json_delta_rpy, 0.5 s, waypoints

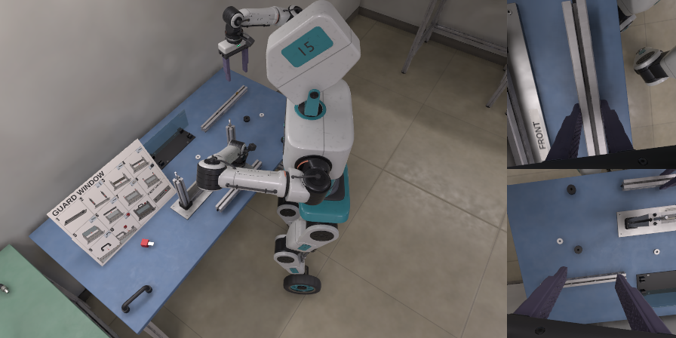R 362 -360 1102, 0 0 -100, 71 70 0, 79. L 320 2 788, 0 0 -100, -86 51 0, 29. Base. Camera 166 831 2116, 6 -57 -82, -100 -9 -1

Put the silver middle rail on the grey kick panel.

{"right": {"position": {"x": -0.3, "y": 0.0, "z": 0.1}}, "left": {"position": {"x": 11.4, "y": -3.9, "z": 188.2}, "rotation": {"roll": 0.0, "pitch": -0.1, "yaw": 0.0}, "grip": 0.00}, "base": {"forward": 0.0, "left": 0.1, "turn_left": 0.0}}
